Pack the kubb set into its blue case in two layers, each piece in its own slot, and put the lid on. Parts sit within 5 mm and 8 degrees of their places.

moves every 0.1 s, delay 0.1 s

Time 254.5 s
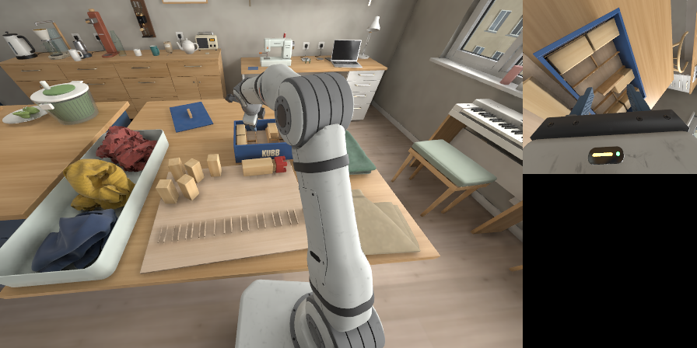C545 R491606436510580559521441578061e519532320 E503546

R477499472500476478500
R476499471501475479500
R477499471501475479500
R477499471501475479500
R475499471501475479500
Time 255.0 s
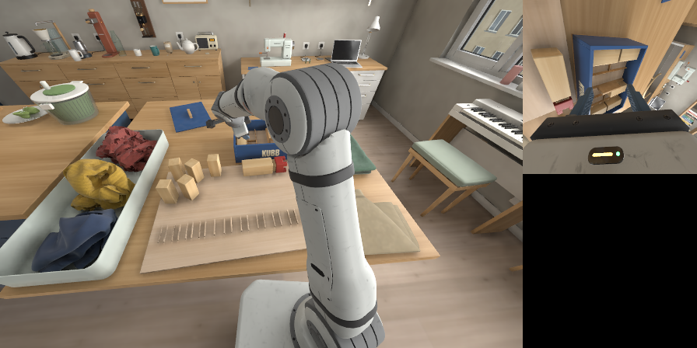C545 R479606420513574566461443572061e516527309 E503546

R475500470501475479500
R474501470502475480500
R472503470503474480500
R470506469503474479500
R469509468503475479500
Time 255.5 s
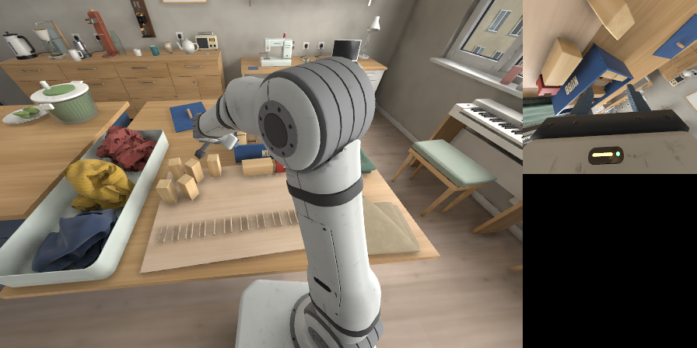C545 R465606404507566574415465539061e514523299 E503546

R468515469504475480500
R466523471505476481500
R470525477504480484500
R478522486502486489500
R488515493501492494500
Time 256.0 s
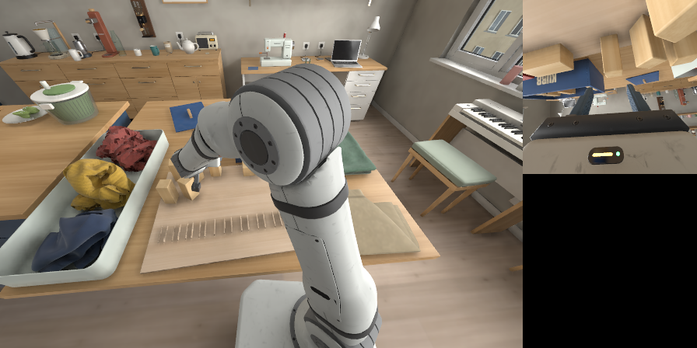C545 R449616389496559580400496498061e507523295 E503546

R495508497501496498500
hold
R500500500
R500500501500500500500
hold
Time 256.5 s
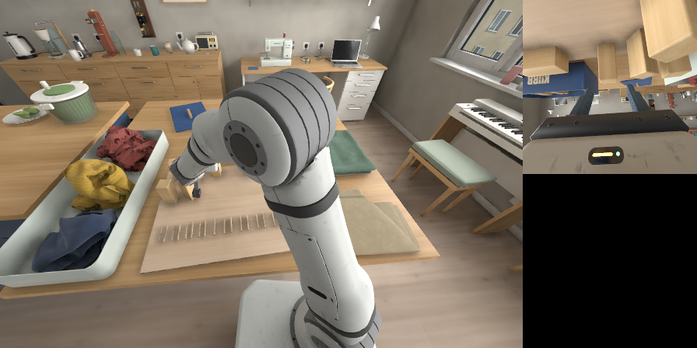C545 R446619388494559581400500493061e505525295 E503546

hold
hold
R501513507
R502525514500499500500
R502530519
R502526519
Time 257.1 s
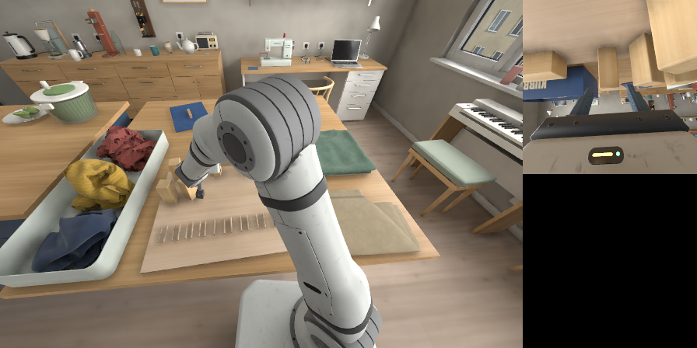C545 R447626392493559581400500492061e502527299 E503546

R500519518
R499513516500499500460
R500507509500499500460
R500502503500500500460
R500500501500500500460
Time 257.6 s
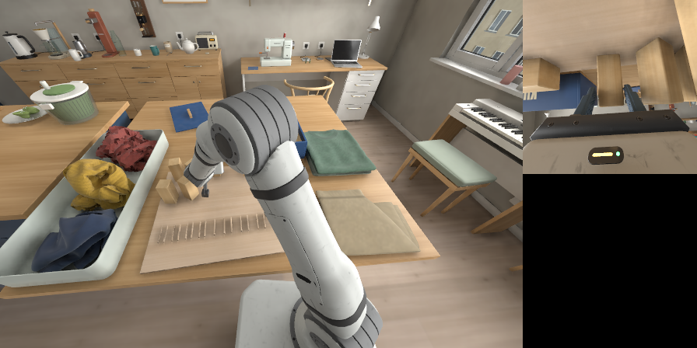C545 R447634400493559581400500491047e498533307 E503546

R500500500500500500460
R500500500500500500490
R500500500500500500490
R500500500500500500490
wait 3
R501484500499504503500
R502468501498510507500
R506458502496517513500
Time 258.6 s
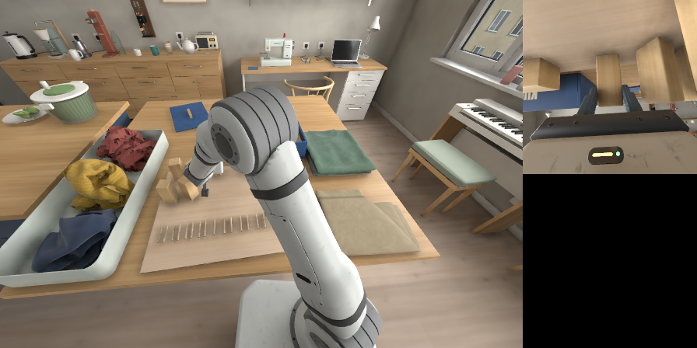C545 R447632400494559580400498493044e499532306 E503546

R511460504495522517500
R516464507495525519500
R519469509496526520500
R522476510496526520500
R525481511497526520500
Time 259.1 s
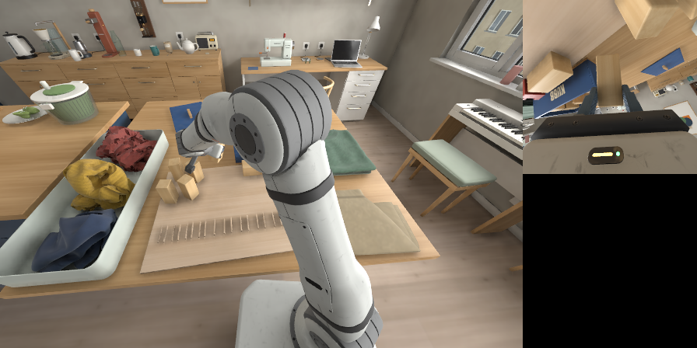C545 R453613403505566575411470533044e506526301 E503546

R526485512497526520500
R526489512498526521500
R526493513498525521500
R526495513498525520500
R526497512499525520500
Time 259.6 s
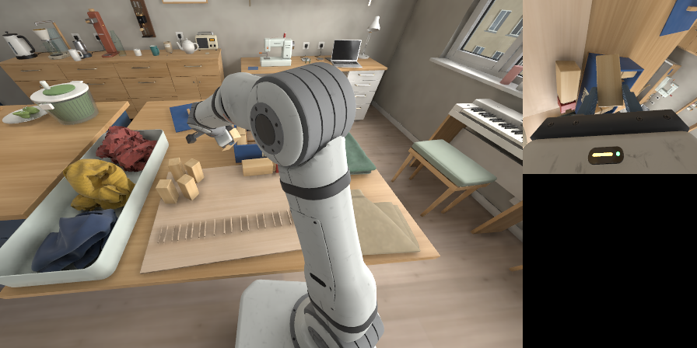C545 R467606409512574566453446570044e512525303 E503546

R525498512499525520500
R526499512499525520500
R526500513499526520500
R525501513500526521500
R525500513501525521500
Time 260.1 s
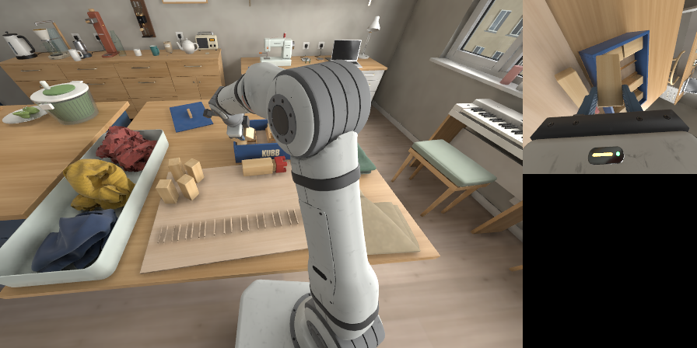C545 R480605416512581557512442580044e517525307 E503546

R526500513501525521500
R526501514501525521500
R527503514501525521500
R528504515501524521500
R529504516501524521500
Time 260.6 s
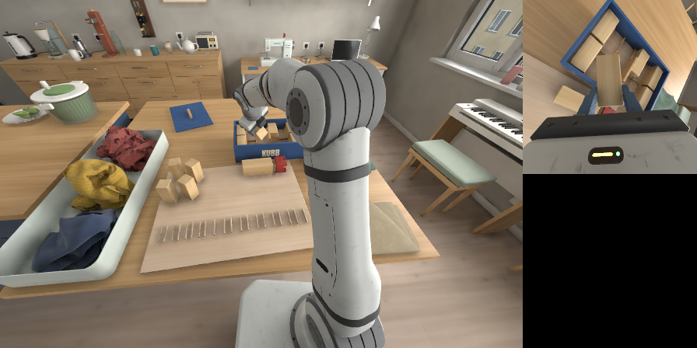C545 R494606424505584554567458561044e523526311 E503546

R530506517502524521500
R531510517502524521500
R531512517502523520500
R525512514502517515500
R517510509501511510500
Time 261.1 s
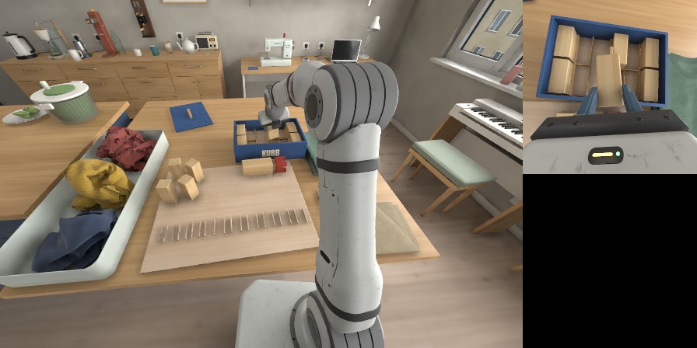C545 R510611434495583555597491522044e530528316 E503546

R509506504500506505500
R504502502
hold
R500499500501500500500
hold
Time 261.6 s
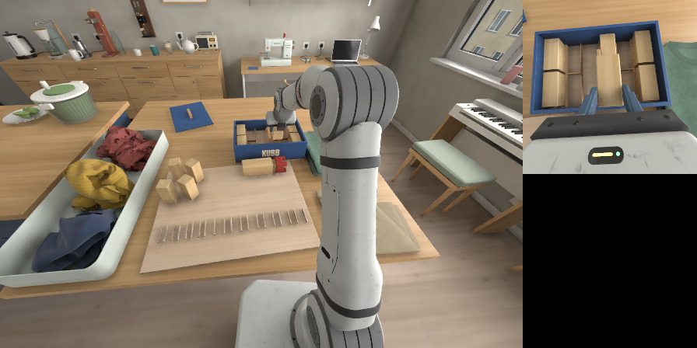C545 R515614437494583556599500512044e532529319 E503546

hold
R500500499
hold
hold
hold
R501511502
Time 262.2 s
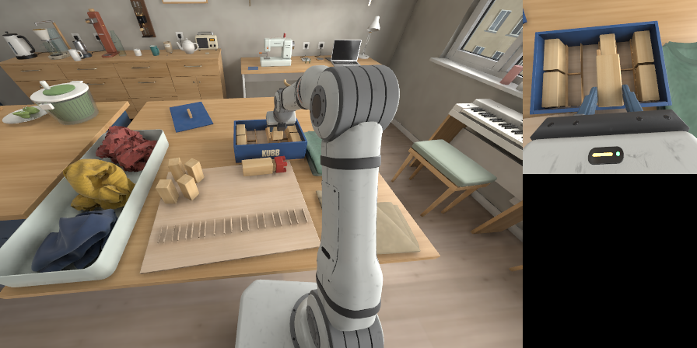C545 R515614436493582556599500512044e532529319 E503546

R502522504
R501528503
R499526499
R498523497
R498519498
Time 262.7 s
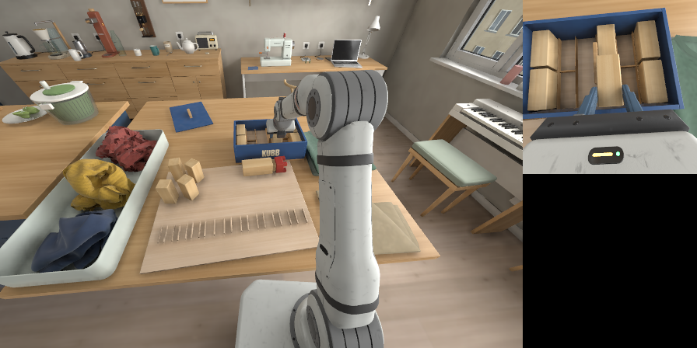C545 R515624437494582556599500512044e532532323 E503546

R499516499
R499513499
R499509499
hold
hold
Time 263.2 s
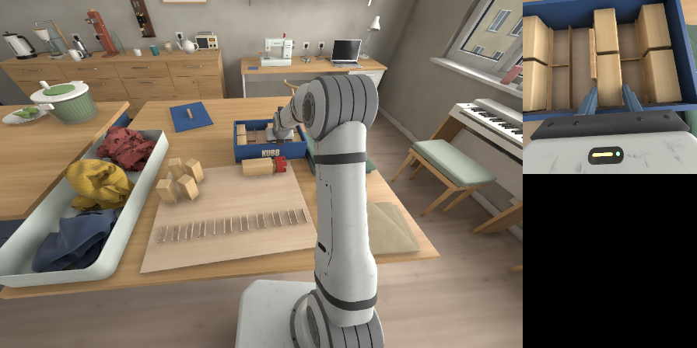C545 R515633437494582557599500511044e531535326 E503546

hold
R499500499499499500514
R499500499499499500505
hold
R500500500500500500500
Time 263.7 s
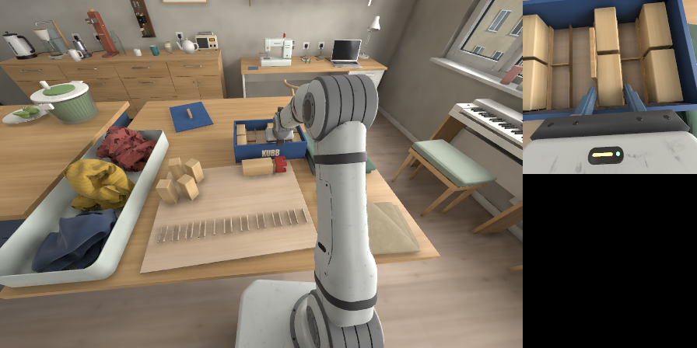C545 R515633437493582556599500512054e531535326 E503546

R501492496
R502478489
R498465480499503505500
R491460474496509512500
R481465471494514519518
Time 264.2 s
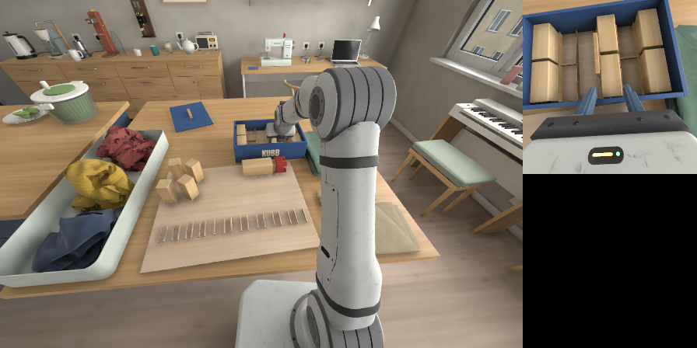C545 R515623431491583556600505508049e532530320 E503546

R472476471492517523500
R466486472490519525500
R465492475489520525500
R465495477489520525500
R466496478488520524500
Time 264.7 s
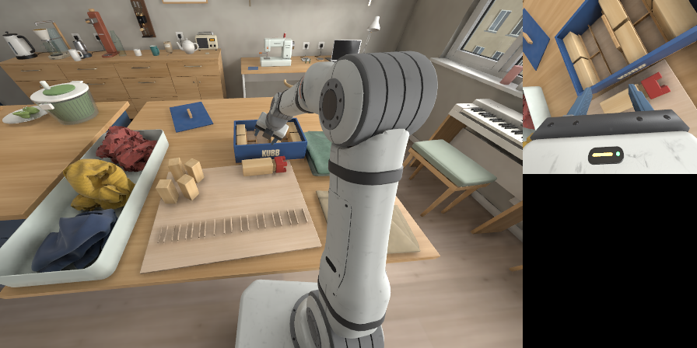C545 R499612416473584548585544472067e532523307 E503546

R467497479487520524500
R467498481487520524500
R468499481486520523500
R469499481486519522500
R468500482485519522500
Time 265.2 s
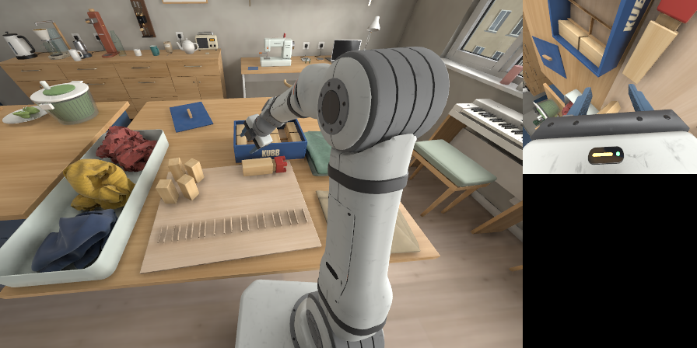C545 R481611405454579541544560433067e531521303 E503546

R468500482485520522500
R467501482484520521500
R467502482484520521500
R466503482483519521500
R465505482483519520500
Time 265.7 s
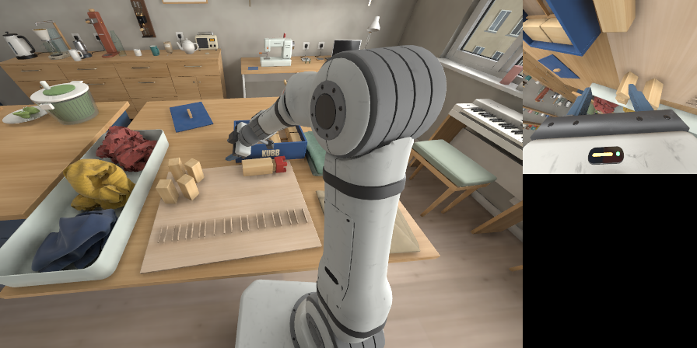C545 R464612395439569538492543410067e528520300 E503546

R462507482483519519500
R460511483483519519500
R465513486485516516500
R474512491489511512500
R484508495494507507500
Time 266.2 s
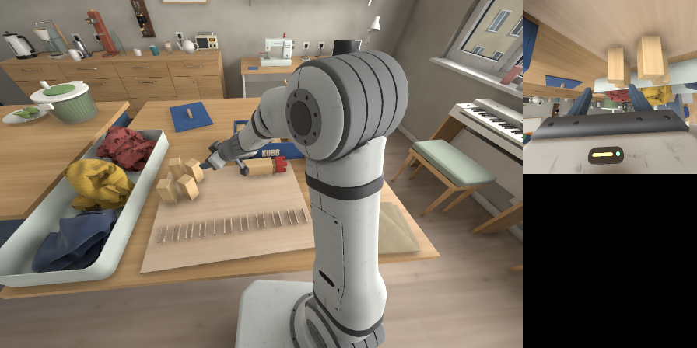C545 R445617386431560540454506411067e521522301 E503546

R492504498497503503500
R497501499499501501500
hold
hold
hold
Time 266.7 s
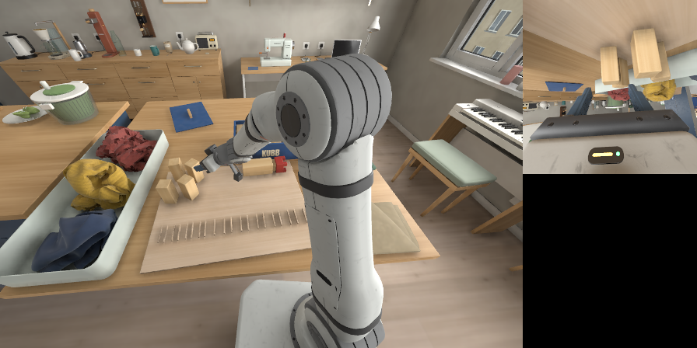C545 R442619385430559540450500413067e519523302 E503546

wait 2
R492511504
R484522509500499500500
R480527512
R481523511
R483517509
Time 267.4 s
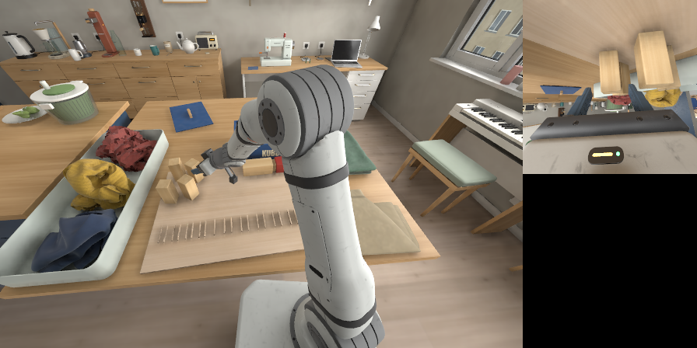C545 R435628389430559540451500413067e513527308 E503546

R486513508500500500460
R492507505500500500460
R497502501500500501460
R499499500500500501460
R500500500500500500460
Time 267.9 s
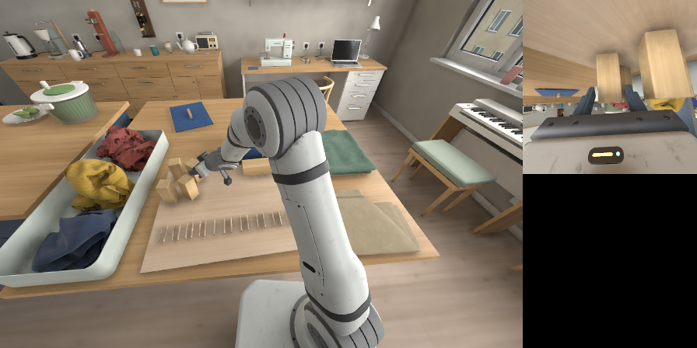C545 R430632392429559540451500413050e508532314 E503546

R501500500500500500460
R501500500500500500490
R500500500500500500490
R500500500500500499490
hold
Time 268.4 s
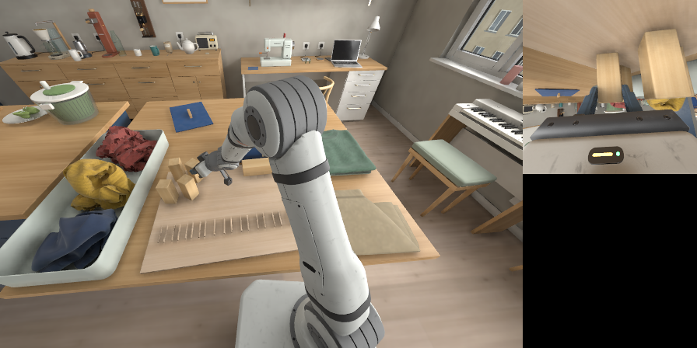C545 R430632392429559539451500413044e508532314 E503546

hold
R500485500
R500468500
R500455500501500500500
R502452501502499500500
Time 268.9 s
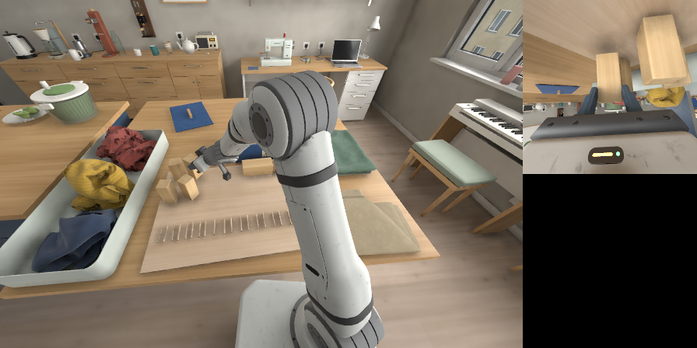C545 R430624392430559539451500413044e510529311 E503546

R507456506508491495500
R514464511515483489500
R520476516518480486500
R523486517518479485500
R525492517518479484500
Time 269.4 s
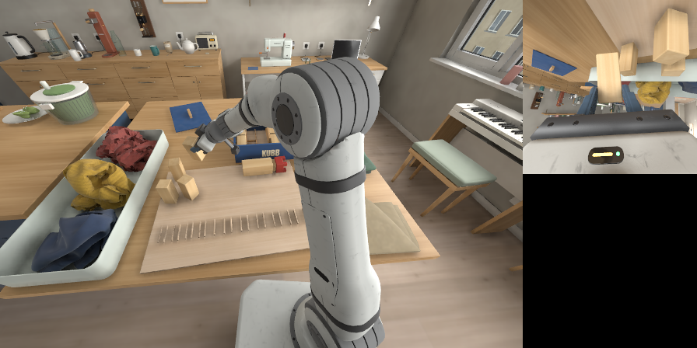C545 R437605397430562536475526407044e518524305 E503546

R525495517518479483500
R523497517517479483500
R523499517517479483500
R523500517516479482500
R523500516516480481500
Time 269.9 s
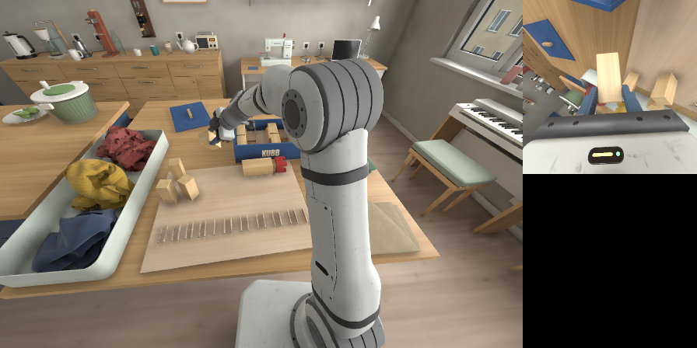C545 R449604406438572532524556421044e521525309 E503546

R523500516515480481500
R523501516515480481500
R524502517514480480500
R524501517514481479500
R525501518513481478500
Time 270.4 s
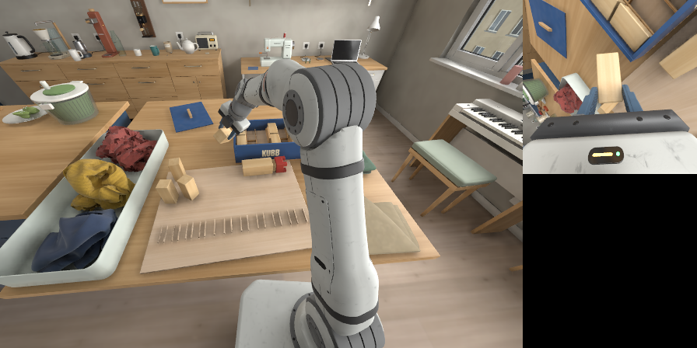C545 R462604415454582533569557455044e522527313 E503546

R526502518513481477500
R527504520512482476500
R528503520511483476500
R530505521510484476500
R531507522509485477500
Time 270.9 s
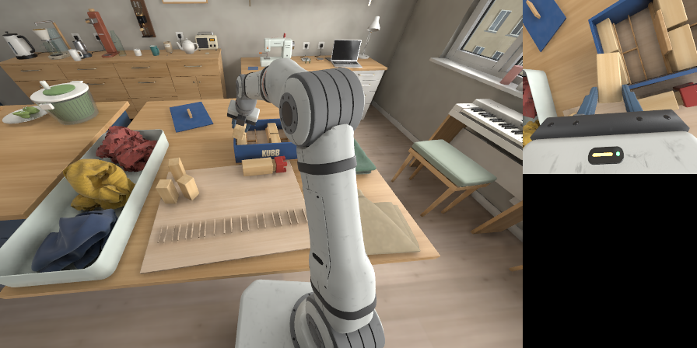C545 R476606426479588541596526495044e521530317 E503546

R525508519507488481500
R517508512505493487500
R509504506503497493500
R504501502
R501500500500499500500
